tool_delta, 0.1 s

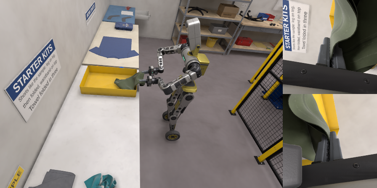R 124 1017 1425, -97 18 -15, -18 -98 0, 3. L 100 1048 1308, -100 7 -5, 7 100 0, 4. Base. Camera 2010, 7 68 73, 99 -11 0

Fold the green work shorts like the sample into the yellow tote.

R499527519508500502499 L502484515500500500501 B500500500
